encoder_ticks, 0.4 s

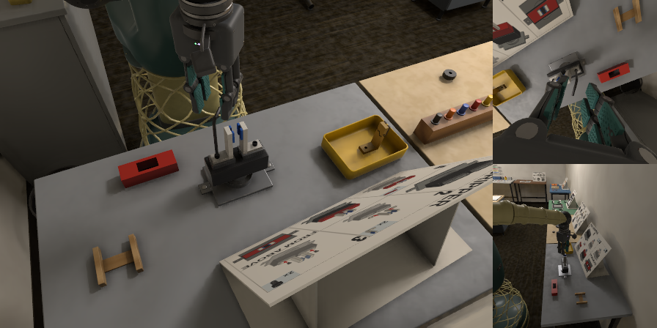R joints 150 15 42 98 -31 -71 80, 678 -18 227, -2 0 -100, -57 -82 1, 34. Torso joints 464. Camera 1069 -88 601, -55 17 -81, 30 96 0
3757,2223,2525,3166,1692,1236,2962,34,464

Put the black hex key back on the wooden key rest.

3762,2230,2528,3178,1676,1250,2943,34,464
